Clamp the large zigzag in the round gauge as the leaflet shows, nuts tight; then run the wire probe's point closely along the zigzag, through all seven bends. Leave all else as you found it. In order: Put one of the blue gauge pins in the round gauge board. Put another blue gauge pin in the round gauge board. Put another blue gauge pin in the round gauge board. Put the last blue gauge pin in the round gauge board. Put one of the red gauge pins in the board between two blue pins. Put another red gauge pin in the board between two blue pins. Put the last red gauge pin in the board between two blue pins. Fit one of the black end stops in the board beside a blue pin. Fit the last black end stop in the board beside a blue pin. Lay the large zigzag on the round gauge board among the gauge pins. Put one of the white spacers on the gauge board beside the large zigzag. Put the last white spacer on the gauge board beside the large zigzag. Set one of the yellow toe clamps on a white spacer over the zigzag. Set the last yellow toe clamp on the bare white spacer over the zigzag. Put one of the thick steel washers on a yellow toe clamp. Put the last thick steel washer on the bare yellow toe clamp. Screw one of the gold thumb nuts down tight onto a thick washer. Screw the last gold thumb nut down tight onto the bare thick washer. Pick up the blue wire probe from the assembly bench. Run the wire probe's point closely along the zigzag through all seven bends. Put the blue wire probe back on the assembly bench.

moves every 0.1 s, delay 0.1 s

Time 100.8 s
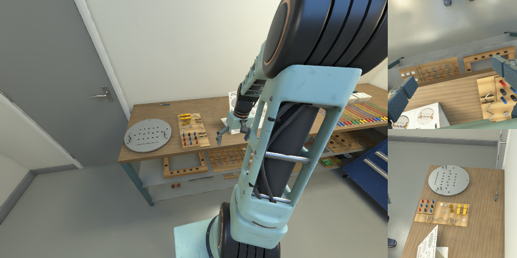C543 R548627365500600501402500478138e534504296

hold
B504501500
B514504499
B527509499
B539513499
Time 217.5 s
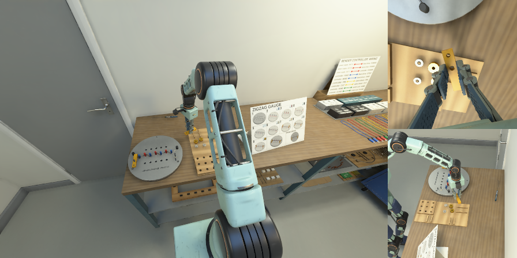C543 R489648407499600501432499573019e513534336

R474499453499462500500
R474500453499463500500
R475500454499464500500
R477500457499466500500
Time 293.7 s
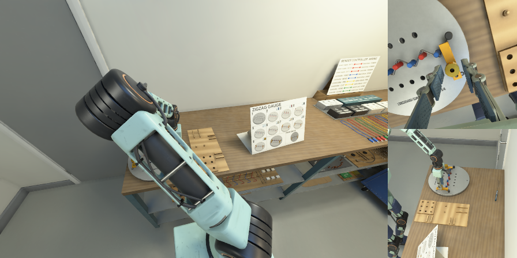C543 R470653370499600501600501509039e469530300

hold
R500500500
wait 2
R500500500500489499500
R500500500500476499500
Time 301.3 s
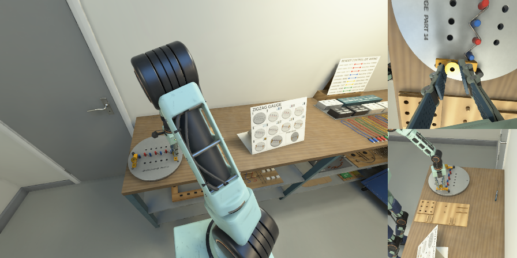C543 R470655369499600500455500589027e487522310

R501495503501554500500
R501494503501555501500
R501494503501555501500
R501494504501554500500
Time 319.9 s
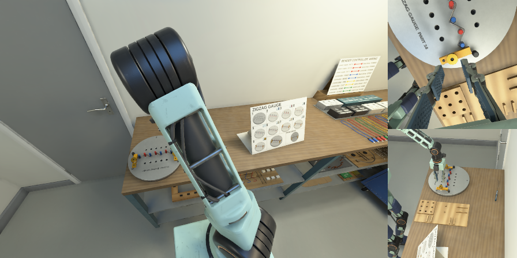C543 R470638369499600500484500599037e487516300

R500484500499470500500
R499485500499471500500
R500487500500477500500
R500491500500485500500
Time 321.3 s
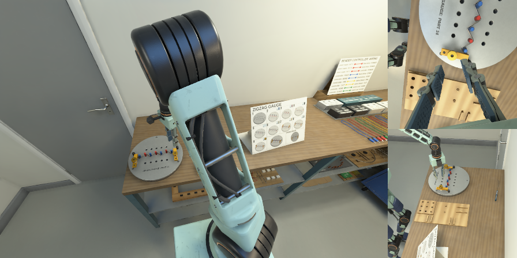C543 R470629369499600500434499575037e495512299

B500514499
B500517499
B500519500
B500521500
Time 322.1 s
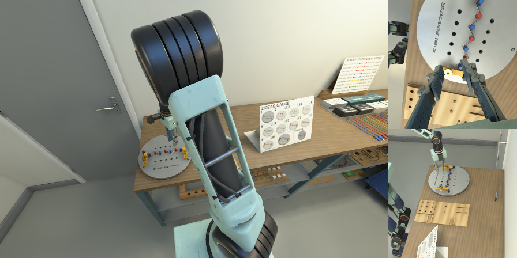C543 R470629369499600500434499575037e495512299

B500532499
B500534500
B500535500
B499537499
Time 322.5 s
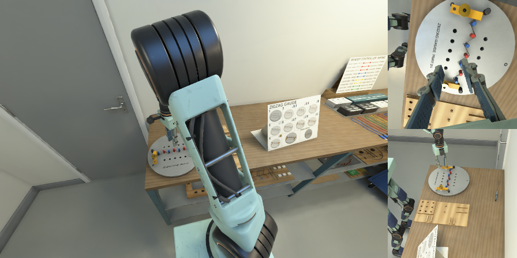C543 R470629369499600500434499575037e495512299

B499538499
B500538499
B500538499
B500538499
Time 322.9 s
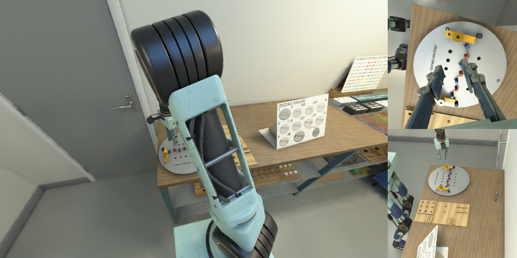C543 R470629369499600500434499575037e493512299

B500539499
B500539499
B499538499
B499537499
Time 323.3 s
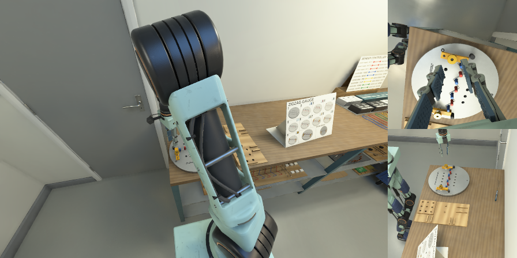C543 R470629369499600500434500575037e495512299

B500536499
B500535499
B500534499
B500532499
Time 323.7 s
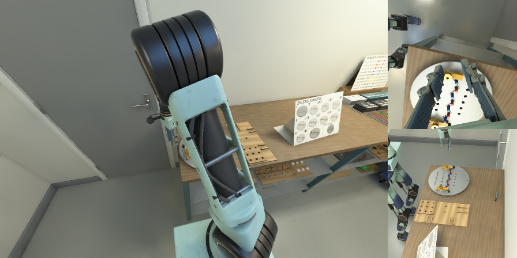C543 R470629369499600500434500575037e495512299

B500530499
B499528499
B499527500
B500524500
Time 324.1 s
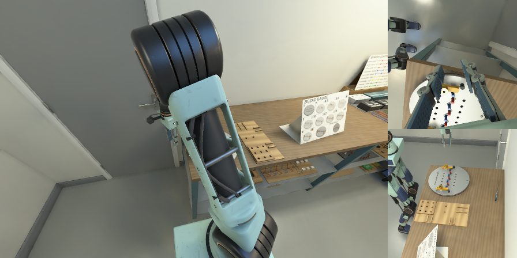C543 R470629369499600500434500575037e495512299

B500521499
B500519499
B500516500
B500513500
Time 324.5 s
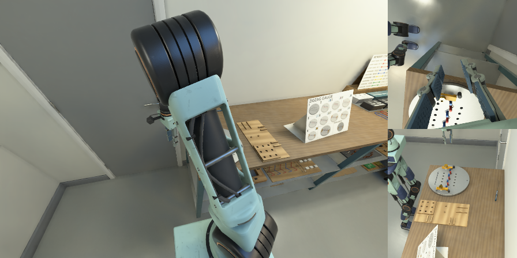C543 R470629369499600500434500575037e495512299

B500510500
B500507500
B500504500
B500501499
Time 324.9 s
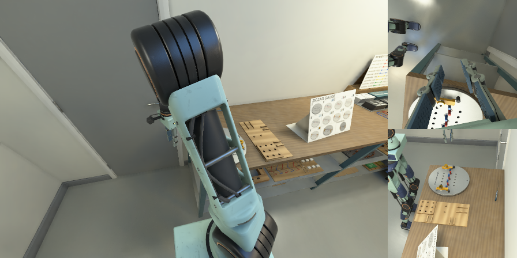C543 R470629369499600500434500575037e495512299

B500502496
B500504492
B500507488
B500510484
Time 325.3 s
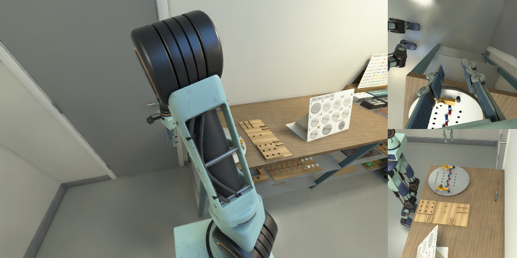C543 R470629369499600500434499575037e495512299

B500513479
B500515475
B500517470
B501520466
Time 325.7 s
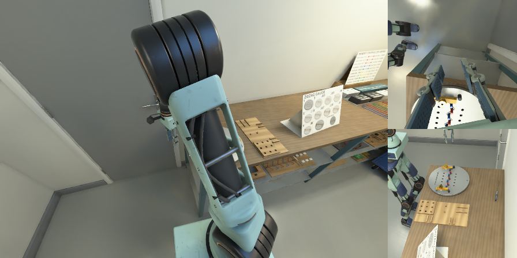C543 R470629369499600500434499575037e495512299

B501522462
B501524459
B501526455
B501528452
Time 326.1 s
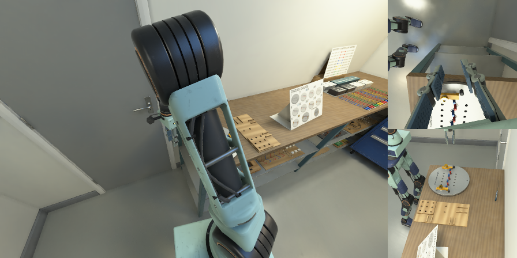C543 R470629369499600500434499575037e495512299

B501530450
B502532446
B502533443
B502534441
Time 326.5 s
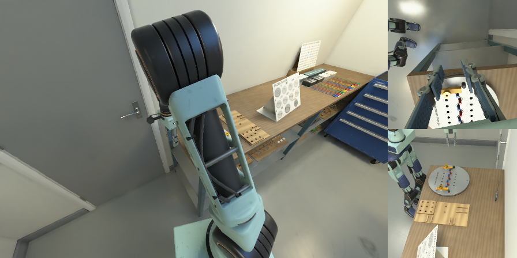C543 R470629369499600500434499575037e495512299

B502536438
B502537437
B502538435
B502538434
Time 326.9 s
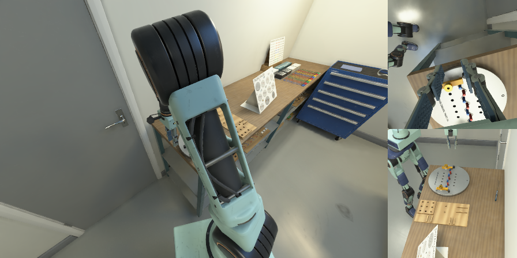C543 R470629369499600500434499575037e495512299

B502539433
B503539434
B503540432
B502539433
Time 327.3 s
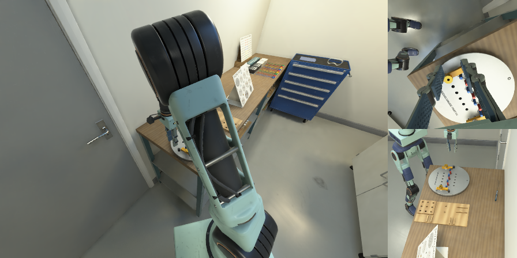C543 R470629369499600500434499575037e495512299

B502539432
B503539433
B503538436
B502537436
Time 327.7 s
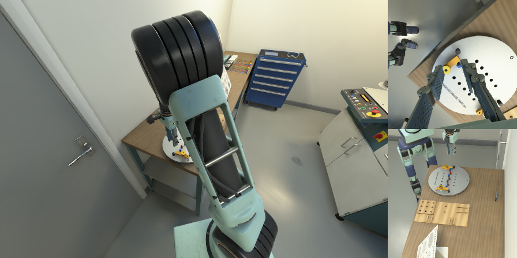C543 R470629369499600500434499575037e495512299

B502536438
B502535439
B502534441
B501533443
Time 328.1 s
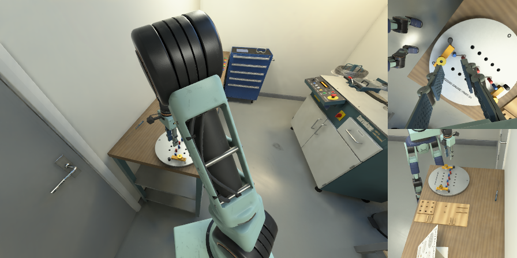C543 R470629369499600500434499575037e495512299

B501532446
B501530449
B501528453
B501526455
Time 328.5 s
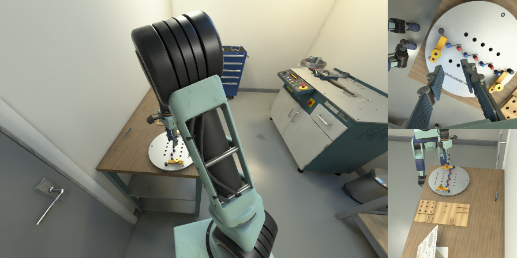C543 R470629369499600500434499575037e495512299

B501524458
B501522463
B501520466
B501517470
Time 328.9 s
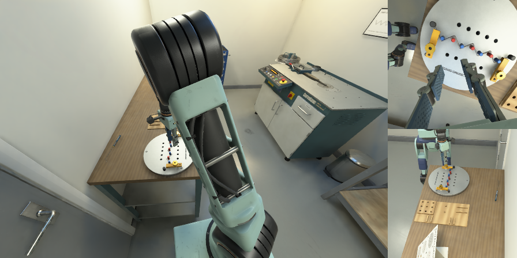C543 R470629369499600500434499575037e495512299

B500515475
B500513479
B500510483
B500507487
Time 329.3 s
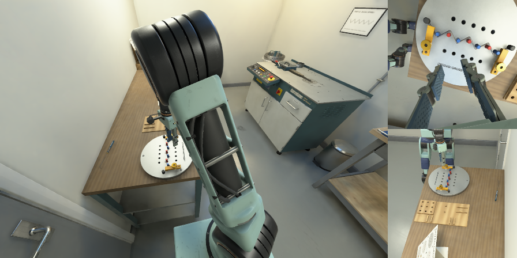C543 R470629369499600500434499575037e495512299

B500504492
B500502496
B500502499
B500505501
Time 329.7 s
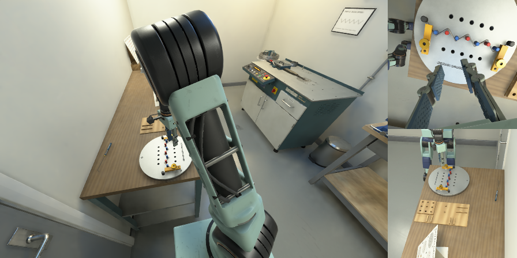C543 R470629369499600500434499575037e495512299

B500510502
R499500500 B501515502
B501518502
B501522502
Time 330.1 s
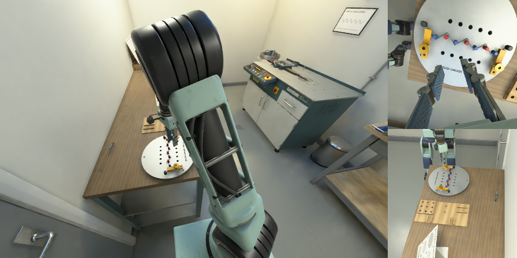C543 R470629369499600500434499575037e495512299

B501525502
B501529503
B501531503
B501533503
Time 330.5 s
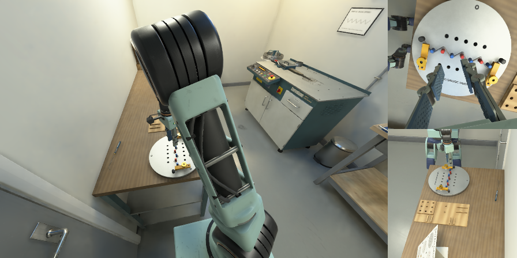C543 R470629369499600500434499575037e495512299

B501535504
B501536504
B502537504
B502538504
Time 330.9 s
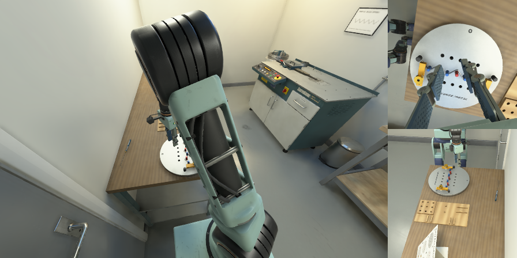C543 R470629369499600500434499575037e495512299

B501537504
B501536504
B501535504
B501533504
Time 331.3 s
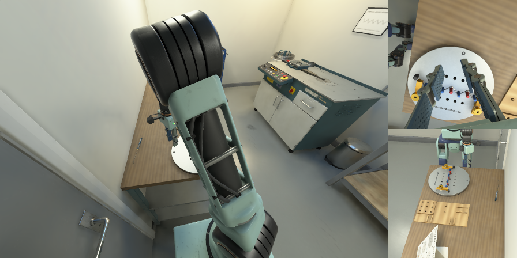C543 R470629369499600500434499575037e495512299

B501531503
B501528503
B501525503
B501522503
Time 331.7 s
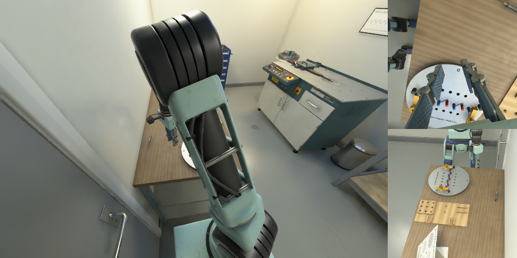C543 R470629369499600500434500575037e495512299

B501518502
B501514501
B500509501
B500505501
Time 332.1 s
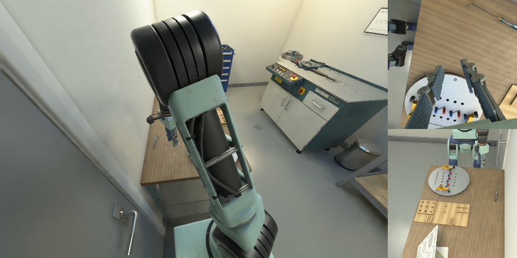C543 R470629369499600500434500575037e495512299

hold
hold
hold
hold
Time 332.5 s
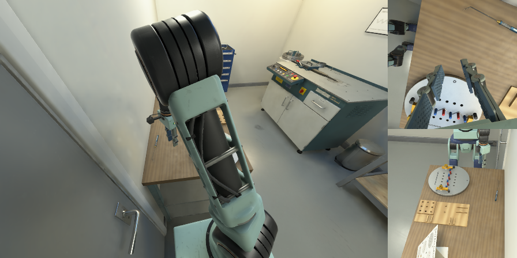C543 R470629369499600500434500575037e495512299

hold
R494503505500496501482
R488507511499491501500
R481511518498486502500
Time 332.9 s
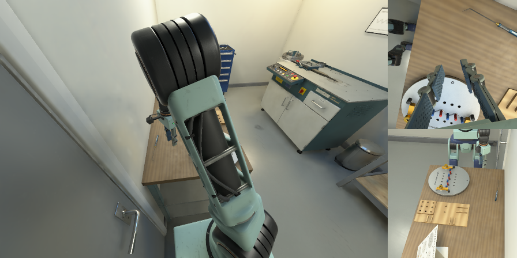C543 R468630371498600500431499572031e494513300

R473514524498482503500
R469517528498479503500
R467518529497477504500
R467518529497476505500
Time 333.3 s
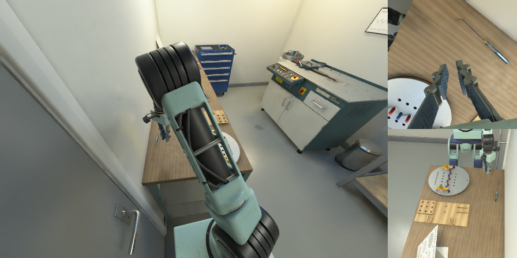C543 R456636381496600495413499550019e489522312

R468518529498477505500
R468517528499478504500
R471516526499479504500
R478513520498482504500
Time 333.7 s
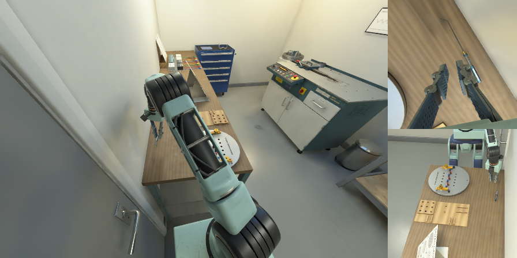C543 R442644393493599488402495517019e484539327

R484511515499485503500
R488511511500490502500
R491512507500495502500
R494520506500498501500
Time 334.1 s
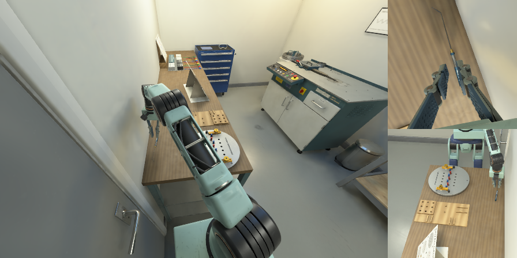C543 R435649399492598485400492498019e482555336

R495527505
R496526503
R499517501
R500508500
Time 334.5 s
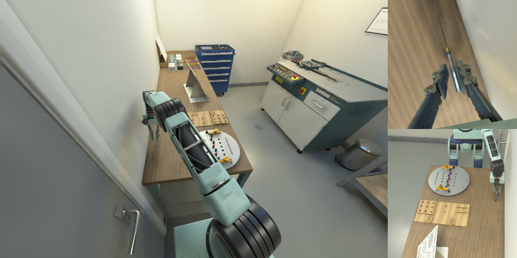C543 R434660401492598484400491497019e480565339

hold
hold
hold
R500506500
R501512500
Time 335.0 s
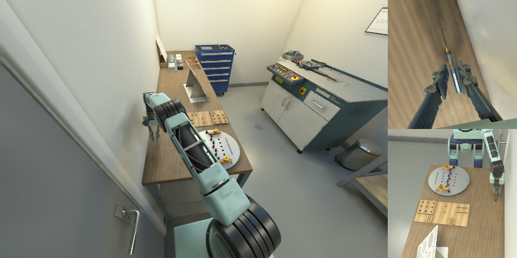C543 R433660401491598485400491497019e480565339

R501515500
R500512500
R499507500
R500503500
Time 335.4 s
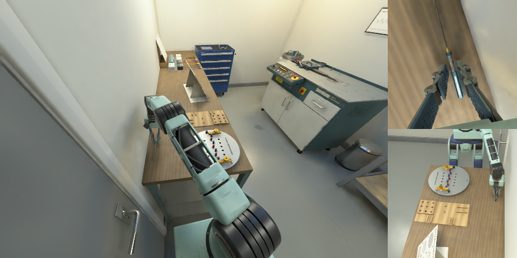C543 R434666401491598484400491497019e480568339

hold
hold
R500500500
R500500500500500500481
hold
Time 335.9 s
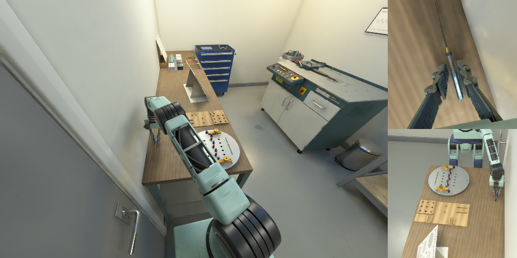C543 R434666401491598485400491497019e480568340

hold
hold
hold
hold
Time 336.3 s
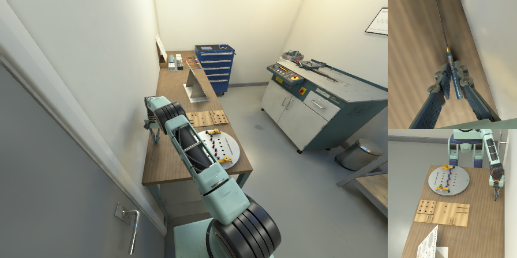C543 R434666401491598485400491497010e480568340

R500496500
R501487500
R503481501
R508481502501500501500
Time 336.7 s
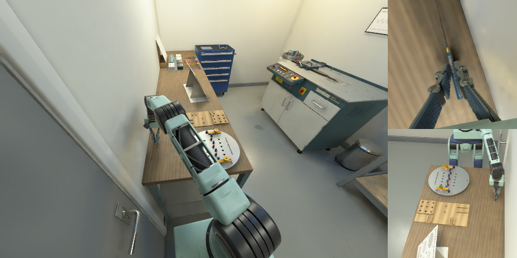C543 R434664401491598485400491497009e480566339

R512486503502500503500
R514489504504500505500
R521490506506499508500
R532488508508499510500
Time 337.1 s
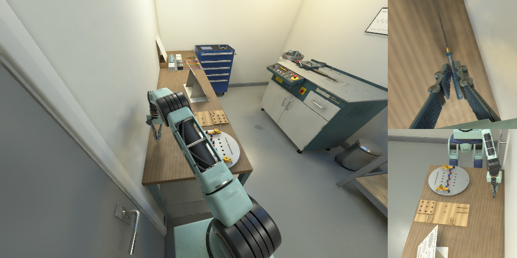C543 R438657402487598488401486497009e484556338

R541485510510499512500
R546483511511499514500
R547483512512498514500
R548483512512498514500e557476495
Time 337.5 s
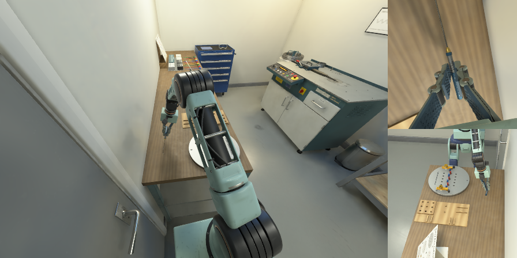C543 R457650408467594505406467491009e509534335

R548483512511499514500
R547483512511499514500
R548484513511498515500
R549484513512498515500
